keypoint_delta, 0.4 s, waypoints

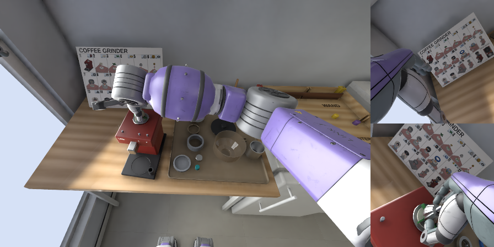R -163 387 353, 0 100 0, -31 0 95, 20, tips 18 22 107, 17 70 108, 6 45 61, -10 43 56. L -441 167 291, 0 100 9, -3 9 -100, 96, tips 15 12 123, 21 -106 124, 4 -106 125, -13 -107 122. Base. Head 1 51. Camera 580, 0 78 63, 100 0 0

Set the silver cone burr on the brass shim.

R499498498503500492498500508t499494500i499508500m500498510r500499505 L500500500 B500500500
